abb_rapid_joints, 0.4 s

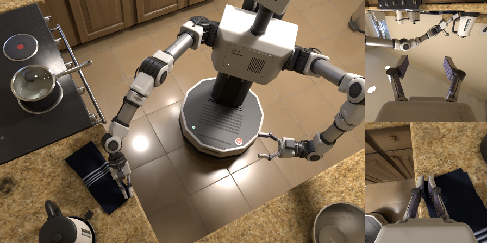R joints 113 15 45 50 -45 96, 844 -303 947, 60 48 -64, 63 -78 0, 8. L joints 139 24 119 80 -74 19, 512 140 1032, 21 -98 0, 98 21 0, 77. Torso joints 561. Camera 1111 -108 2317, -42 -6 -91, -29 95 8
T_ROB_R: MoveAbsJ [112.6,15.0,45.0,50.2,-45.4,95.6], vmax, fine, tool0;
T_ROB_R: g_MoveTo 7.8;
T_ROB_L: MoveAbsJ [138.6,24.3,118.6,79.9,-74.5,19.1], vmax, fine, tool0;
T_ROB_L: g_MoveTo 76.9;
Set_torso [560.9];

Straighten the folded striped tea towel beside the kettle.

T_ROB_R: MoveAbsJ [112.5,14.6,44.7,50.4,-45.2,95.9], vmax, fine, tool0;
T_ROB_R: g_MoveTo 8.3;
